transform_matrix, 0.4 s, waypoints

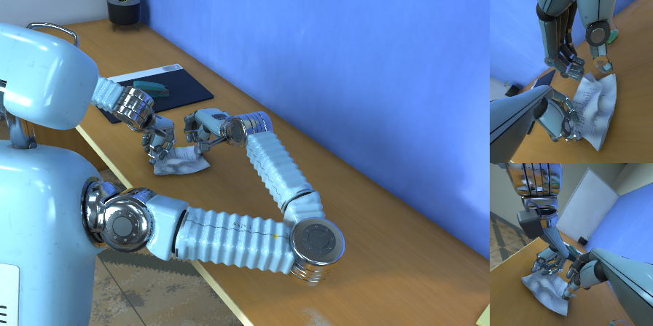R 514 -227 81, 9 18 -98, 81 55 18, 31, tips 15 72 127, 24 119 128, 6 119 129, -11 120 124, -25 134 110. L 537 -121 17, -14 16 -98, -97 18 16, 8, tips 16 -63 127, 24 -96 127, 5 -79 114, -11 -78 110, -23 -80 98. Camera -467 -413 750, 81 5 -58, 13 -99 9
right matrix: -0.575 0.813 0.088 0.514 0.812 0.555 0.181 -0.227 0.099 0.175 -0.980 0.081; gripper: 0.031; thumb: 0.015 0.072 0.127; index: 0.024 0.119 0.128; middle: 0.006 0.119 0.129; ring: -0.011 0.120 0.124; little: -0.025 0.134 0.110
left matrix: -0.204 -0.970 -0.135 0.537 -0.970 0.182 0.159 -0.121 -0.130 0.164 -0.978 0.017; gripper: 0.008; thumb: 0.016 -0.063 0.127; index: 0.024 -0.096 0.127; middle: 0.005 -0.079 0.114; ring: -0.011 -0.078 0.110; little: -0.023 -0.080 0.098

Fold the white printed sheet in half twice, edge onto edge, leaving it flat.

right matrix: -0.575 0.814 0.087 0.514 0.812 0.554 0.182 -0.227 0.100 0.175 -0.980 0.081; gripper: 0.036; thumb: 0.018 0.089 0.123; index: 0.024 0.142 0.127; middle: 0.006 0.143 0.129; ring: -0.011 0.143 0.121; little: -0.023 0.131 0.114
left matrix: -0.204 -0.970 -0.136 0.537 -0.970 0.181 0.161 -0.120 -0.132 0.165 -0.978 0.016; gripper: 0.009; index: 0.025 -0.097 0.127; middle: 0.005 -0.080 0.115; ring: -0.011 -0.077 0.110
